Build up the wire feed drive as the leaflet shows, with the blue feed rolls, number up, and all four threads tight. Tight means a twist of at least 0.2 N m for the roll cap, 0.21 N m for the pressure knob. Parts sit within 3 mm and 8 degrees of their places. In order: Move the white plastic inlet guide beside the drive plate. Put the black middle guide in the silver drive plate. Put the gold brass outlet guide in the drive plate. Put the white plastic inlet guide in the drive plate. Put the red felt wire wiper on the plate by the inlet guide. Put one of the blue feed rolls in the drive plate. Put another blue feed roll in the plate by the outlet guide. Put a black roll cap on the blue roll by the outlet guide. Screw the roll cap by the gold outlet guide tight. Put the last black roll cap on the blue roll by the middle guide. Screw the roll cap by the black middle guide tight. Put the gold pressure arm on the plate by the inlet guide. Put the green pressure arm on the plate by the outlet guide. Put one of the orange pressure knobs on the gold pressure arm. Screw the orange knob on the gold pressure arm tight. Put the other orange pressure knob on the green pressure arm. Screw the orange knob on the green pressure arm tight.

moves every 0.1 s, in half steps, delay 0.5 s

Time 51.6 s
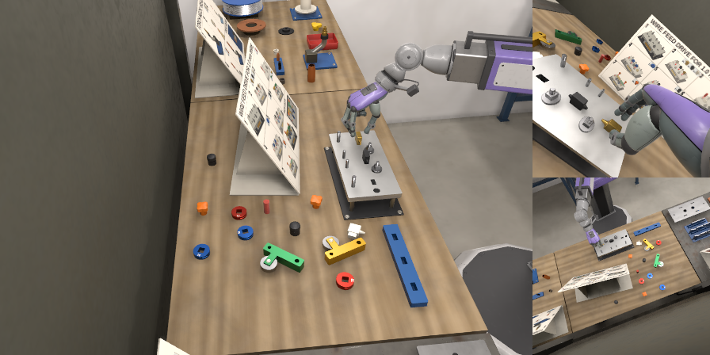C542 R558682501497600493402495482026t515527621i524568623m506568622r491531578l482532570e611634506

R501484479504480498500
R500486484503486499500
hold
hold
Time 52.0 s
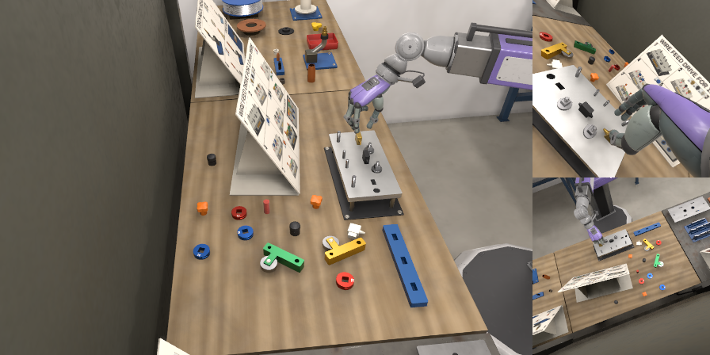C542 R559675495499600497406498465026t515527621i524568623m506568622r491531578l482532570e608628503

hold
hold
hold
Rt500498501i499504500m500499500
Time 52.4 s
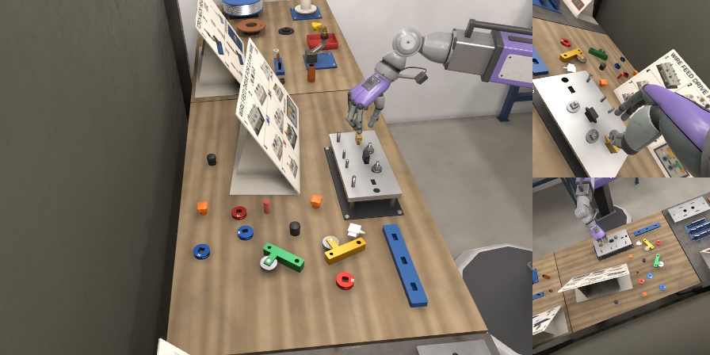C542 R559673491500600500411500455026t515527621i524568623m506568622r491531578l482532570e606625502

Rt500488503i498515501m499491496
Rt500475502i497526498m499478482
Rt501472500i496528496m500475473
Rt500476498i494520495m502481473
Rt500486498
Rm500496491
hold
